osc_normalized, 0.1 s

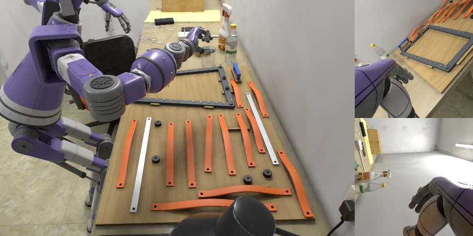R 591 -197 1071, 90 14 -42, 12 84 53, 35, tips 15 22 124, 24 72 125, 7 72 125, -10 40 66. L 304 357 986, 0 0 -100, -82 57 0, 96, tips 15 12 123, 21 -106 124, 4 -106 125, -13 -107 122. Base. Camera 182 -1101 1479, 23 76 -61, 95 -31 -3

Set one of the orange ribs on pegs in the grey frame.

[0.030, -0.292, -0.115, 0.175, 0.211, -0.310, 0.28, 0.000, 0.000, 0.000, 0.000, 0.000, 0.000, 0.000, 0.000, 0.000, 0.000, 0.000, 0.000, 0.000, 0.000, 0.000, 0.000, 0.000, 0.000, -1.00, 0.000, 0.000, 0.000, 0.000, 0.000, 0.000, 0.000, 0.000, 0.000, 0.000, 0.000, 0.000, 0.000, 0.000, 0.000]
